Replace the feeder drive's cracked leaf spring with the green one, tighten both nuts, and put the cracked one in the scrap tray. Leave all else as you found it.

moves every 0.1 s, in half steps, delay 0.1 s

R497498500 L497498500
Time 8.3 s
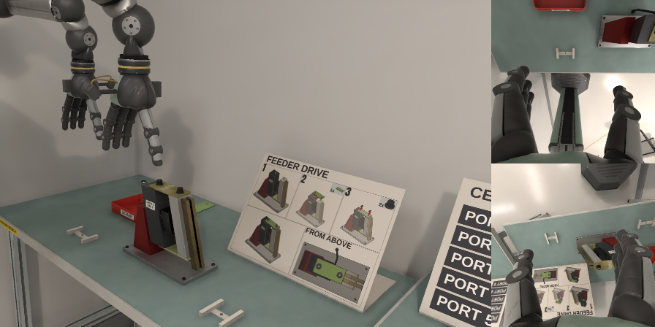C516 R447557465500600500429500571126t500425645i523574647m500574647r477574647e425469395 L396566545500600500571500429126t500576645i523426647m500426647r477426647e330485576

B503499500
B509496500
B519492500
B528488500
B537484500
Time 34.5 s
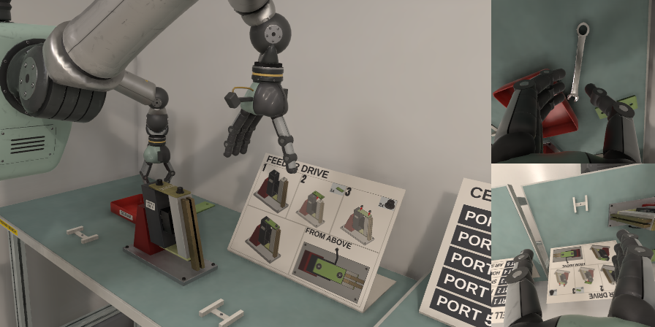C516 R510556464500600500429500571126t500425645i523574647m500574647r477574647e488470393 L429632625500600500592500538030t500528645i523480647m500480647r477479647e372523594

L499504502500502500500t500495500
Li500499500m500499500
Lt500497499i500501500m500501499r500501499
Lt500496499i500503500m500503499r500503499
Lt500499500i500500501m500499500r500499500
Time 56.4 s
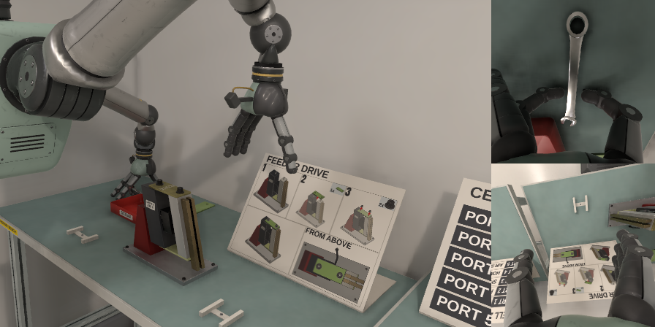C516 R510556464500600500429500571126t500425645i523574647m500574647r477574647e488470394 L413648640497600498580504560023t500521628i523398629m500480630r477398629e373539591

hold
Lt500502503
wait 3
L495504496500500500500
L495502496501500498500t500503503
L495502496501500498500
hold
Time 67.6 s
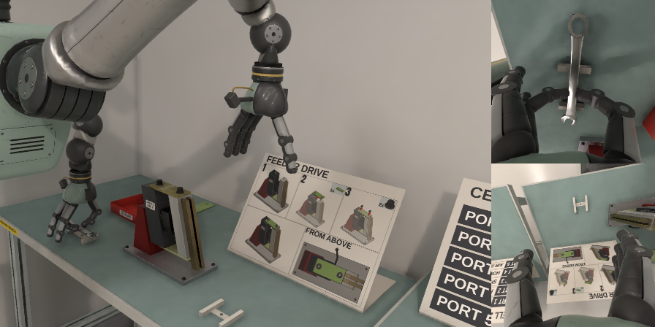C516 R510556464500600500429500571126t500425645i523574647m500574647r477574647e488470394 L386643552497600497566504575007t500512629i523421645m500487630r477421645e340535597

L498508499499500502500
L497508498
L498506499
L498504499
L498498499
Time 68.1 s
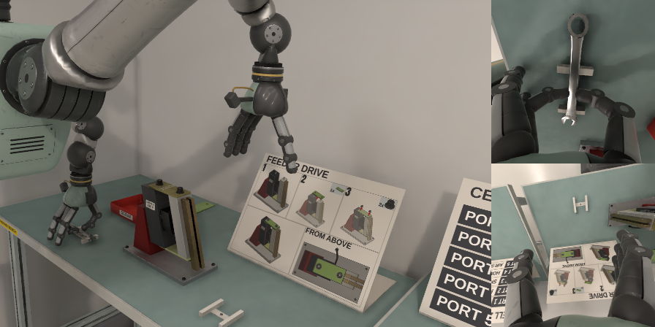C516 R510556464500600500429500571126t500425645i523574647m500574647r477574647e488470394 L387645552496600496566505575007t500512629i523421645m500487630r477421645e341537597

hold
hold
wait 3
Lt500497499m500505497r500501500
Lt500499500m500501500r500501500
Lt500501500m500499500r500499500
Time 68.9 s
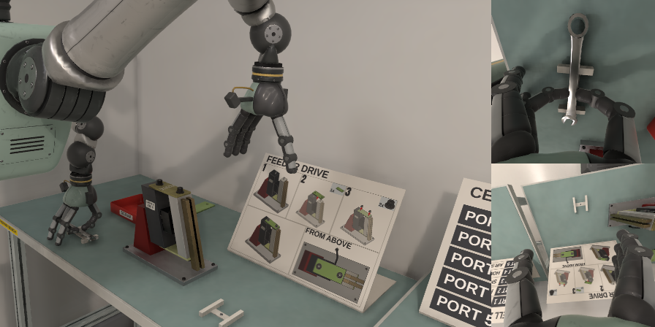C516 R510556464500600500429500571126t500425645i523574647m500574647r477574647e488470394 L386645552496600496566505575007t500512629i523421645m500487630r477422645e341537597

Lr500499500
L497500500t500502500m500498500
Lt500502500m500498500
Lt500506500i500490495m500495500r500490495
Lt500509500i500486492m500492500r500486492
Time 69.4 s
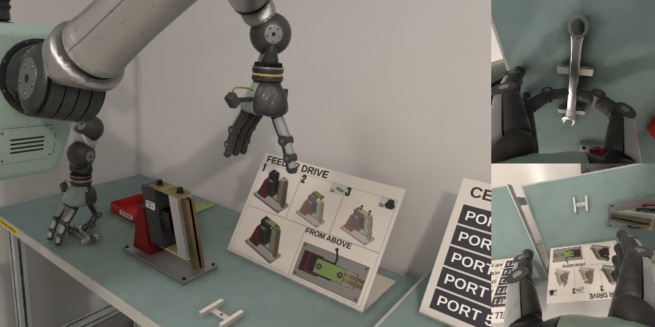C516 R510556464500600500429500571126t500425645i523574647m500574647r477574647e488470394 L386645552496600496566505575010t500514629i523421645m500486631r477421645e341537597

Lt500510501i500484490m500492500r500486492
Lt500507500i500487491r500490493
Li500489492r500491493
Li500492494r500493494
Lr500493494
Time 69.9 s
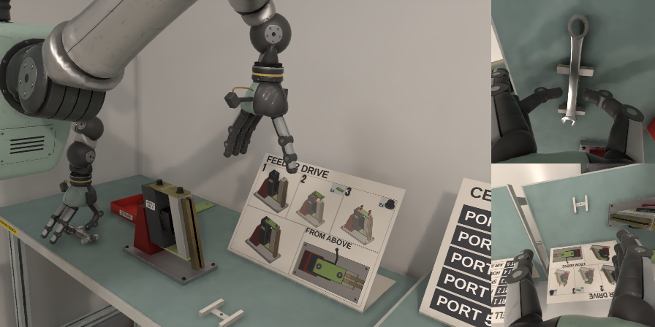C516 R510556464500600500429500571126t500425645i523574647m500574647r477574647e488470394 L386645552496600496566505575028t500523629i523402633m500477631r477404635e341537597

hold
hold
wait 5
L498498499
L501496498501500498500
L502492497502500497500
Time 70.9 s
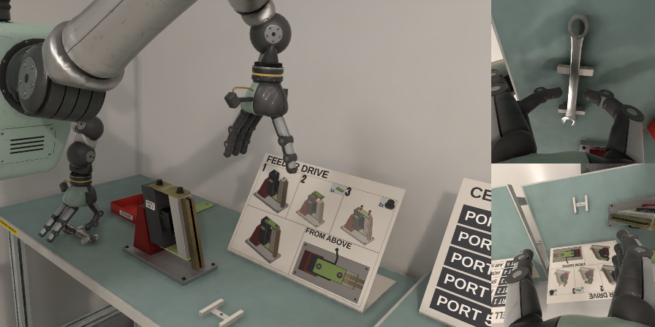C516 R510556464500600500429500571126t500425645i523574647m500574647r477574647e488470394 L386645552496600496566505575030t500525629i523398630m500477631r477398629e341537597

L504488495504500495500
L503488492504500495500
L505490494504500495500
L504492495
L500492497503500500500
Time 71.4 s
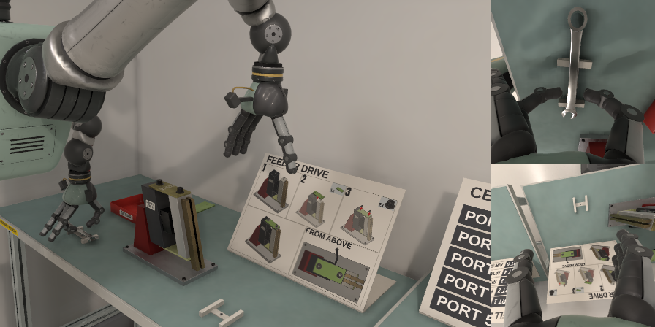C516 R510556464500600500429500571126t500425645i523574647m500574647r477574647e488470394 L388642551500600499566500575030t500525629i523398630m500477631r477398629e341536597

hold
hold
hold
L498500499
hold
L498500499
hold
L498500499
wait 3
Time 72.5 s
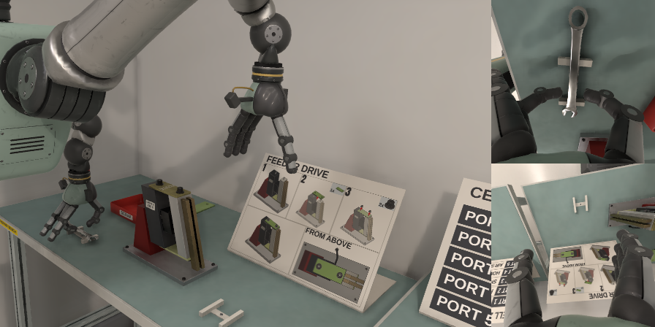C516 R510556464500600500429500571126t500425645i523574647m500574647r477574647e488470394 L388642551500600500566500575030t500525629i523398630m500477631r477398629e342536597

Lt500506506i500504503m500494506r500504503
Lt500519514i500512509m500479514r500512509
Lt500538517i500517512m500461516r500521514
Lt500542512i500524514m500456510r500524514
hold
Lm500485499
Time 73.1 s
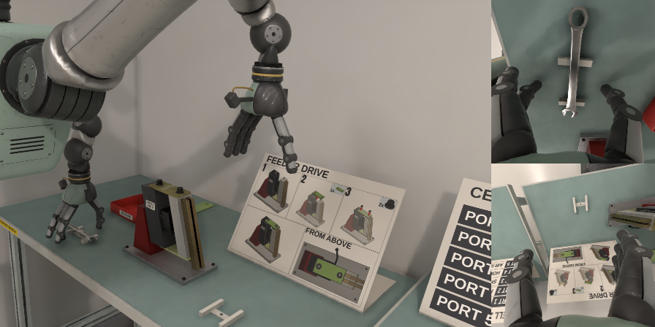C516 R510556464500600500429500571126t500425645i523574647m500574647r477574647e488470394 L388642551500600500566500575109t500561647i523418643m500435648r477419644e342536597

Lt500510498i500505502m500495499
hold
Lt500501499i500503500m500501500r500503501
Lt500495499i500505500m500506500r500506500
L497500500t500491499i500508500m500509500r500509500
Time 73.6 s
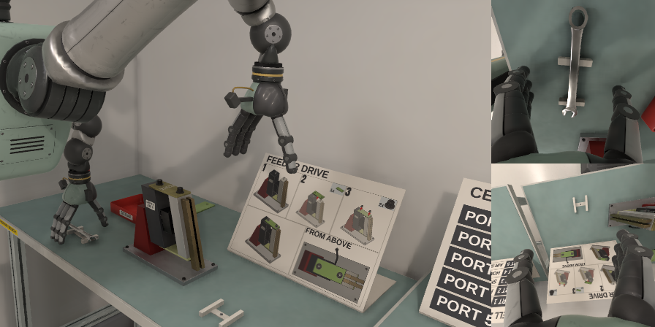C516 R510556464500600500429500571126t500425645i523574647m500574647r477574647e488470394 L388642551500600500566500575126t500574646i523428647m500427647r477426647e342536597

Lt500490499i500510499m500510499r500510499
Lt500491499i500511499m500510499r500510499
Lt500492500i500510500m500510500r500511500
Lt500494500i500510500m500511500r500511500
Lt500494500i500511500m500511500r500511500
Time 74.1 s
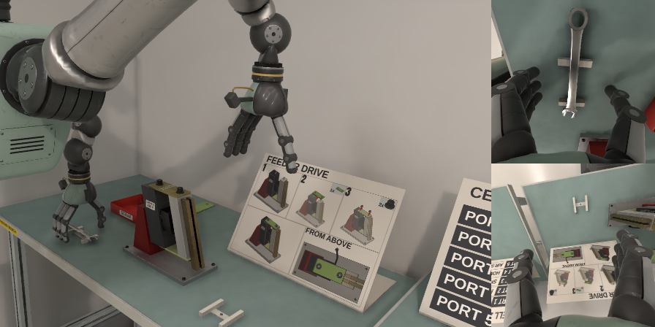C516 R510556464500600500429500571126t500425645i523574647m500574647r477574647e488470394 L388642551500600500566500575101t500561645i523442647m500442646r477442646e342536597

Lt500494500i500512500m500512500r500512500
Lt500493500i500512500m500512500r500512500
Lt500492499i500512500m500512500r500512500
Lt500491500i500512500m500512500r500512500
Lt500490500i500512500m500512500r500512500
